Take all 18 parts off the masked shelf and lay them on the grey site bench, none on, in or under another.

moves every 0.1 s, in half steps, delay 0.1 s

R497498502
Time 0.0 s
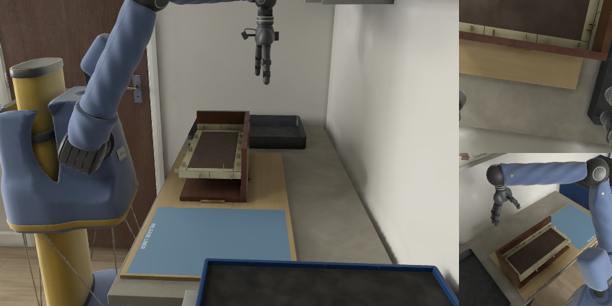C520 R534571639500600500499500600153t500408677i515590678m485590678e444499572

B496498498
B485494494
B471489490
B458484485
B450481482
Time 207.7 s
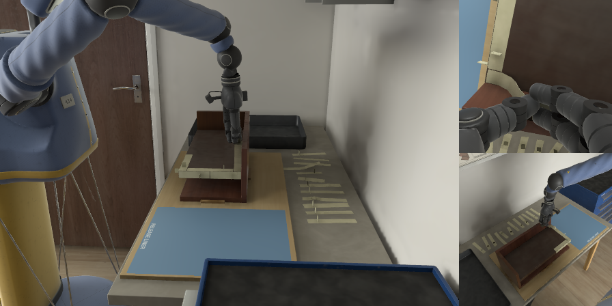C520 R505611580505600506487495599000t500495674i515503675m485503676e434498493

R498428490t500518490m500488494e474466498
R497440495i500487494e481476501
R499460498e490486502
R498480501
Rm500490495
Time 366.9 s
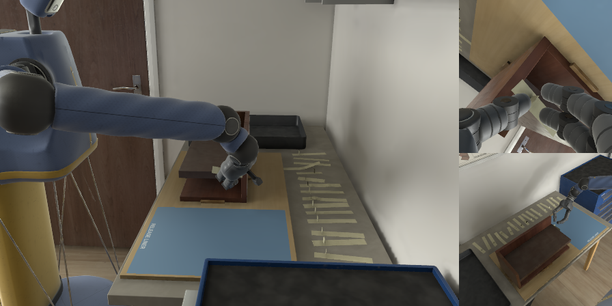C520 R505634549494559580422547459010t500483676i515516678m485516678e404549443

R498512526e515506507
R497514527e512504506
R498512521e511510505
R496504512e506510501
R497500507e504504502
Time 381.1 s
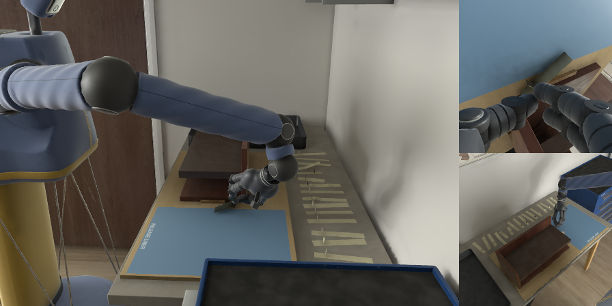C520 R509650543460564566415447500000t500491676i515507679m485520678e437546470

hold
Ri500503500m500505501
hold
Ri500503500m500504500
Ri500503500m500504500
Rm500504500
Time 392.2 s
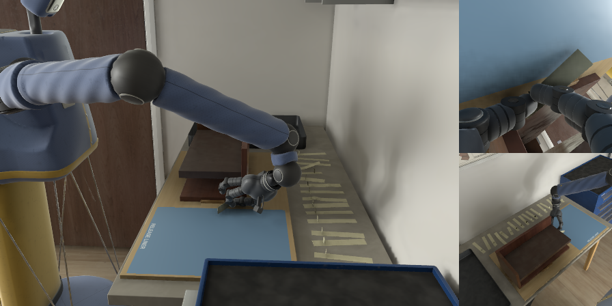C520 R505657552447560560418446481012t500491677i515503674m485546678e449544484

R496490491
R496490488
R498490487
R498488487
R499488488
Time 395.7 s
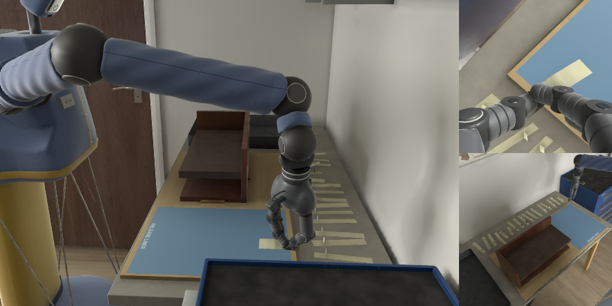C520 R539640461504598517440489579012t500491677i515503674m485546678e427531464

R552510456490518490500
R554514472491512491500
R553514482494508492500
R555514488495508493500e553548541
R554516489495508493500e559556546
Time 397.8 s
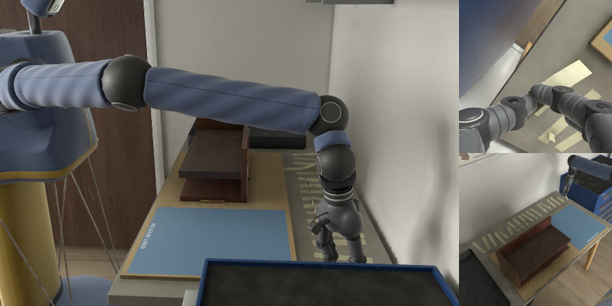C520 R564648449515599508452500588012t500491677i515503674m485546678e445546479

R498498494490500502500
R502498486483500504500
R505502482481498504500
R507506483481498504500
R506512484485500503500
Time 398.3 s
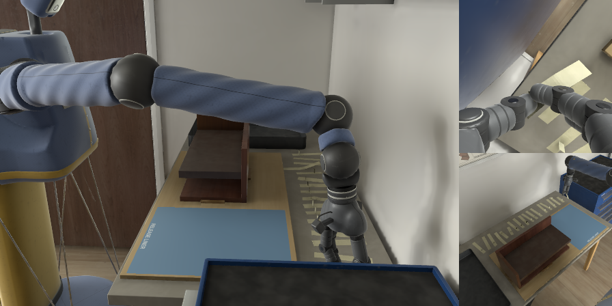C520 R565649444512599495451511586012t500491677i515503674m485546678e450547485

R507514493491500501500
R502518496
R503514500502500499500
R502512506
R501510509503500498500
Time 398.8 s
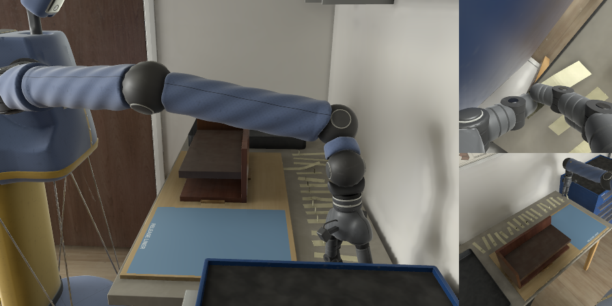C520 R568654443511599493451512586012t500491677i515503674m485546678e454552490

R501510512506500498500
R501508512506500498500
R504508512506500498500
R500510510509500499500
R500510510509500499500
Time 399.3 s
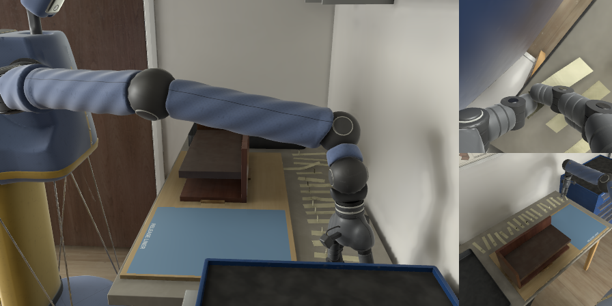C520 R569657445512599498451508587012t500491677i515503674m485546678e456555492

R497506507509500496500
R497506507508500497500
R493504505506500498500
R497500509504500499500
hold
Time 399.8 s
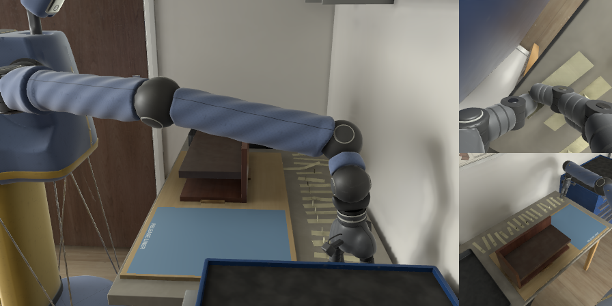C520 R571659446514599506451502587012t500491677i515503674m485546678e458562496

R492498506
hold
hold
hold
hold
R492496506
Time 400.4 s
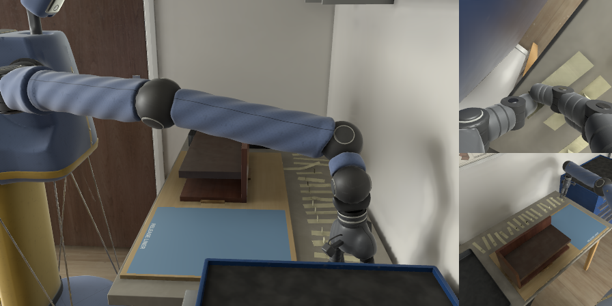C520 R571659446514599506451502587012t500491677i515503674m485546678e458562496

R490496507
hold
hold
hold
Rt500501500i500506503
Rt500499500
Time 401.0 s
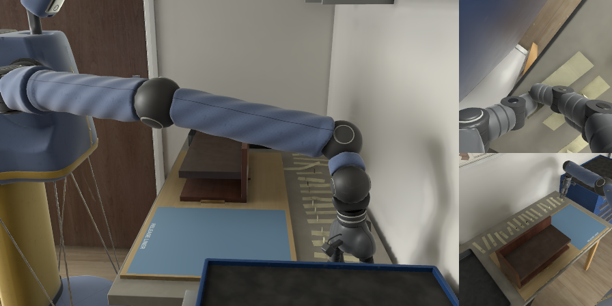C520 R571659446514599506451502587012t500491677i515503674m485546678e458561495

Rt500500499i500506503
Rt500500499i500506502
Rt500501500
Rt500500501
Ri500504500
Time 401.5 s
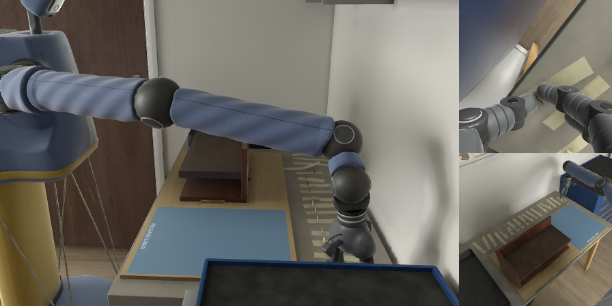C520 R571659446514599506451502587016t500491677i515512678m485546678e458561495

hold
Ri500504500
Ri500504501
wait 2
R492494506i500501500
R492490506
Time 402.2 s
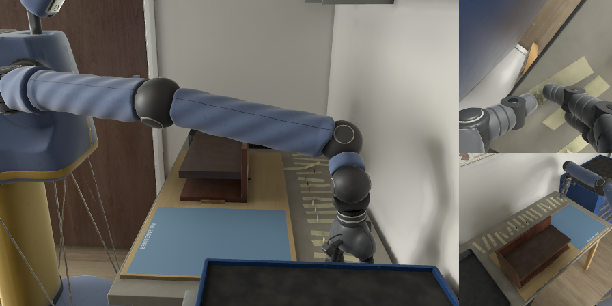C520 R571659446514599506451502587019t500490677i515518678m485546678e458561495

R492482506
R492476506e511512519
R490468507e509506516
R490466510e506498508
R489476505e506502508
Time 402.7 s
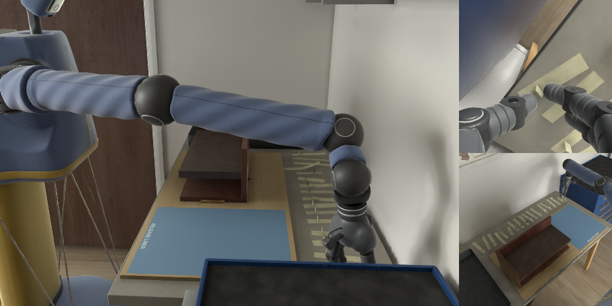C520 R571655447514599506451502587020t500490677i515518678m485546678e458559495

hold
hold
hold
R486476512t500486500i500505500m500478500
R479454519t500479499i500514500m500486500
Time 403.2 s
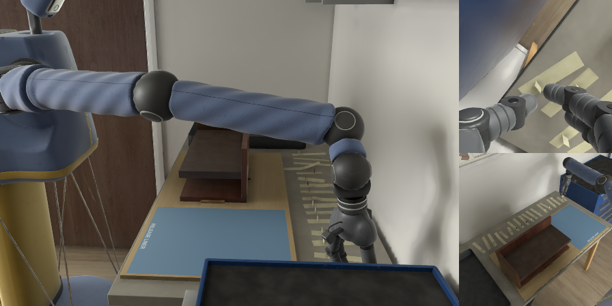C520 R570652447514599506451502587020t500490677i515518678m485546678e458557495

R470438523t500473500i500520500m500495500
R462438529t500480499m500505499
R455434534t500488500
R450434537
R445432541
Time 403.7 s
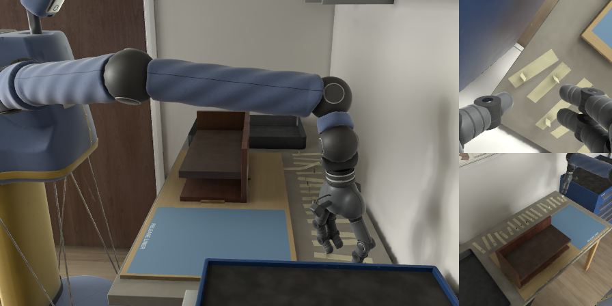C520 R562636454515599505451503587055t500461677i515538678m485538678e441539476

R441430541
R439430542
R441432541e449452472
R446440538e459454483
R454446532e470468489
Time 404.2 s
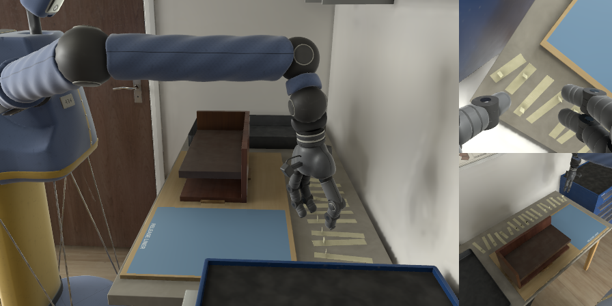C520 R548619464515599505451503587056t500460677i515539678m485538678e424526463

R467462523501500502500
R479476515
hold
R495494503
hold
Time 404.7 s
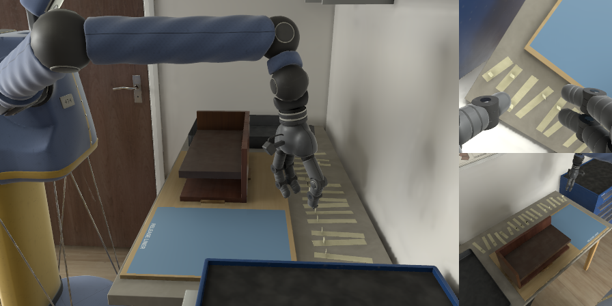C520 R542612468515599506451502587056t500460677i515539678m485538678e419523461

hold
hold
hold
R501496502
R503496500
hold
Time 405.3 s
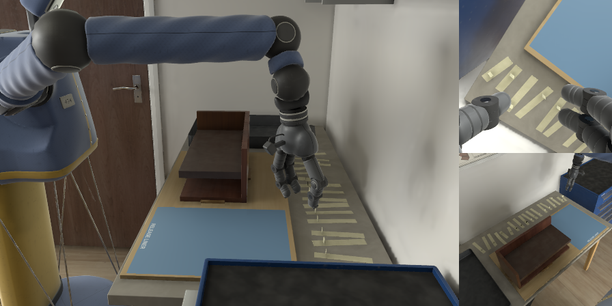C520 R542612468514599506451502587056t500460677i515539678m485538678e420523462

hold
hold
hold
hold
hold
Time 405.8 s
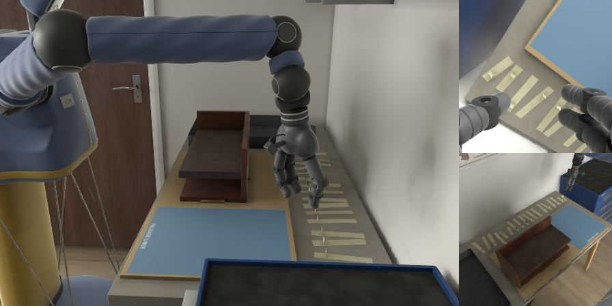C520 R542612468514599506451502587056t500460677i515539678m485538678e420523462

hold
hold
hold
hold
hold
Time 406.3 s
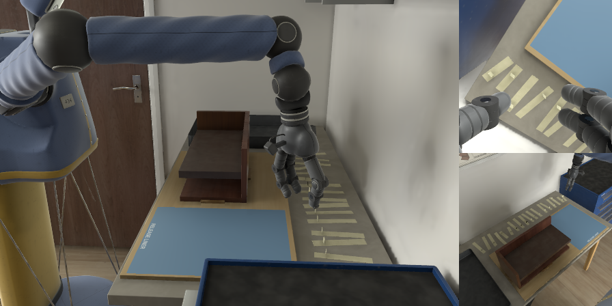C520 R542612468514599506451502587056t500460677i515539678m485538678e420523462

done
